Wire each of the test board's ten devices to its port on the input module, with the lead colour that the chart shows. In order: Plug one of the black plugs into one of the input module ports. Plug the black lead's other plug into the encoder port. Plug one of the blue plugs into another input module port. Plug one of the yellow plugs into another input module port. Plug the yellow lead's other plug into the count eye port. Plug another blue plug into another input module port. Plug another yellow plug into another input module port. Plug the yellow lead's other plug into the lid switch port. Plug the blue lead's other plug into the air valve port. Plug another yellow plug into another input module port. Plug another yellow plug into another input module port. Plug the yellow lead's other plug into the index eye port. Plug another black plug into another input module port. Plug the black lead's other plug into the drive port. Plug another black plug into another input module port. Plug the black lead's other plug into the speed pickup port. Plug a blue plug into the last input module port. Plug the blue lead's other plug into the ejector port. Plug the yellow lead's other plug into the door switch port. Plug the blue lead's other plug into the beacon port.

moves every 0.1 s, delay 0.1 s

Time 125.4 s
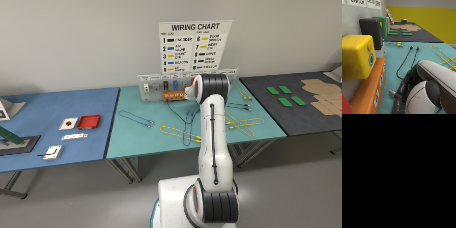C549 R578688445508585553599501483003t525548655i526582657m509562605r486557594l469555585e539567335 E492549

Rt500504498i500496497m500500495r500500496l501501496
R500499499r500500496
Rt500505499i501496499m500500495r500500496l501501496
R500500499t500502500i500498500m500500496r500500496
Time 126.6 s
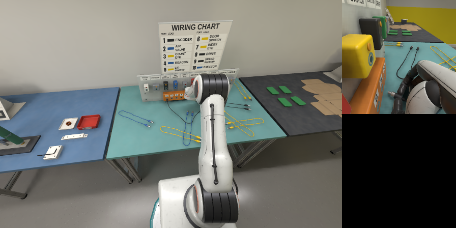C549 R578688445509585553599500483001t525550653i526581656m509563591r486558581l469559574e539567335 E492549

Rt500505499i500495498
Rr500502499
R500499499
R499493497
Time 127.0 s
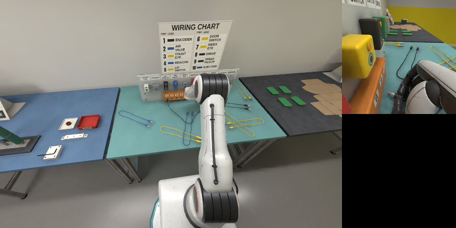C549 R578688445509585553599500483001t525550654i526580656m509564589r486561580l469560572e539567335 E492549

R498485495
R495475486t501503499i501497499
R491471473t501502500i500498500m500499502r499499501l501499501
R488469468m500499503r500499502l501499502
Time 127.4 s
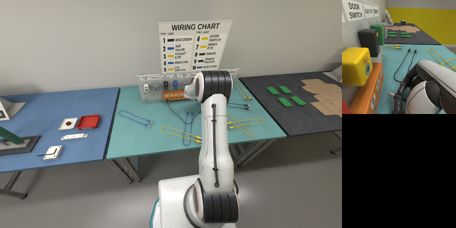C549 R575679438509584553599500483001t524550654i526581657m509564590r486561580l469559573e537559327 E492549

R486470470t501503499i501497498m500499503r500499502
R481472475499498501500i501496497m500500501
R474475477499495501500t501504498i501495497m500501499r499500499
R469478479499493500500t501505498m500501498r499501498l500501499
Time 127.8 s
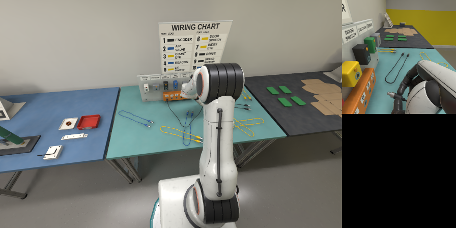C549 R566667427506584553599501487001t525550654i526580656m509563592r486560582l469558574e535547314 E492549

R467480481500492500500m500501498l500501498
R466481482500492500500i501495498m500500498r500501498
R467482483499492500500t501506498i501494498
R466481483499492501500
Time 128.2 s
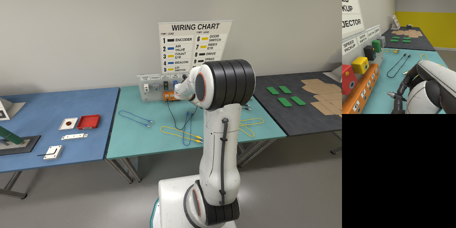C549 R553659420501584554600500497001t525550654i526580656m509564590r485561580l469560573e532542305 E492549

R466481483499492501500
R465481482499491500500
R466481482500491501500
R467481483500492501500
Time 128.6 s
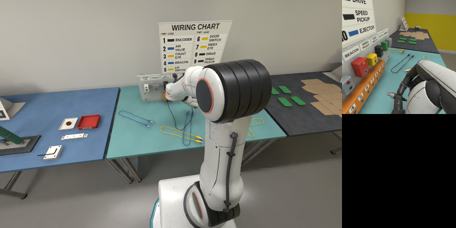C549 R536650412494584553599500511000t525550654i526580657m509564589r486561580l469559572e531536291 E492549

R467481483499492501500
R464485484499493501500
R461489487500495501500
R459494490500497500500
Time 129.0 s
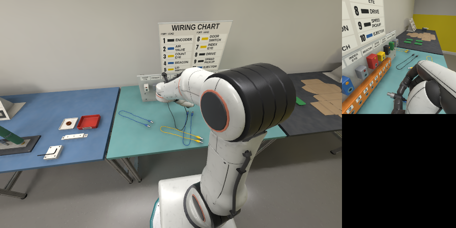C549 R519643405489584553598500520000t525550654i526580657m509564589r486561580l469559572e530534283 E492549

R458497492
R456499493499499501500
R455499494
R455498494
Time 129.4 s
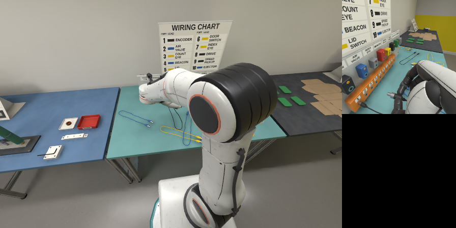C549 R500642402489585552598500521000t525551654i526580657m509564589r486561580l469559572e525535285 E492549

R456498492
R457499491
R458499492
R459499493
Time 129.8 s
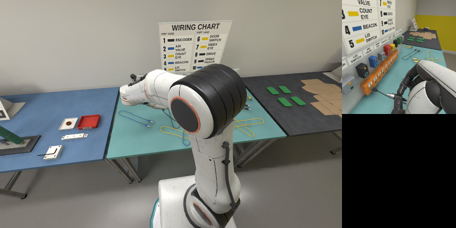C549 R484642399489585552598500521000t525551654i526580657m509564589r486561580l469559572e519537287 E492549

R459499494
R458499494
R457499495
R476502508
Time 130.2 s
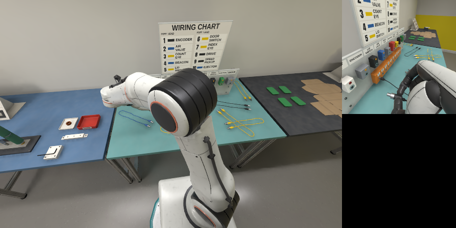C549 R463642396489585552598500521000t525551654i526580657m509564589r486561580l469559572e507542291 E492549

R502507524
R522511533
R528512533
R528511532
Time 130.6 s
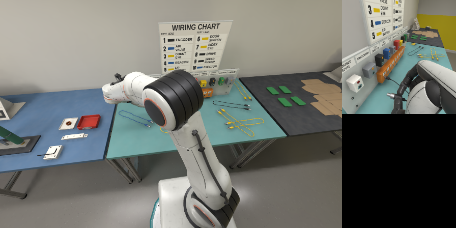C549 R467646408488585551598501521000t525551654i526580657m509564589r486561580l469559572e506545298 E492549

R527510532
R527509533
R527509534
R519507530
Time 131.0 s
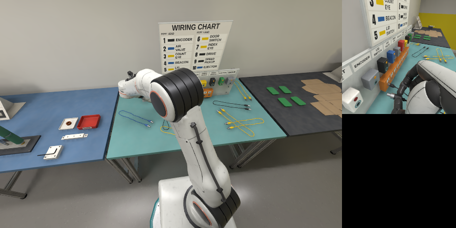C549 R477651421488585551598501521000t525551654i526580657m509564589r486561580l469559572e508547304 E492549

R507503523
R502499513
hold
R502498500
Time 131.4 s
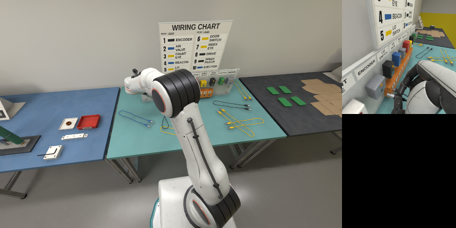C549 R480652430488585551598501521000t525551654i526580657m509564589r486561580l469559572e508551310 E492549

R501499499501500500500t501504499i500496499
Rt501503499i500498499m500500502r500500501l501499501
Rm500499504r500499503l501499502
Rm500499504r500499503l501499503
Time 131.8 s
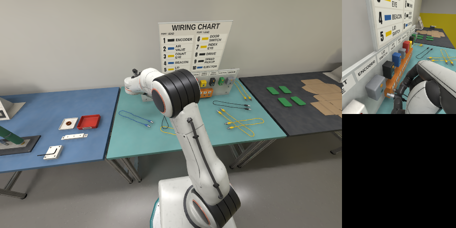C549 R480652430488585552598501521000t525551655i526580657m509563591r486560581l469559573e507551310 E492549

Rm500499503r500499503
hold
hold
hold
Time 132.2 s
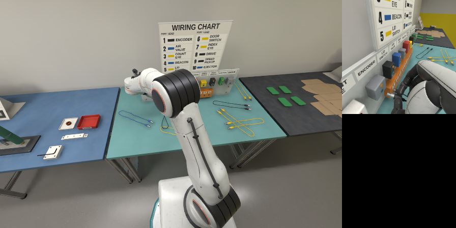C549 R480652430488585552598501521000t525551655i526580657m509562594r486559584l469558576e507551310 E492549

hold
R501498500500502500500m500500501l501499501
R500498500500503500500
R499498500500504500500
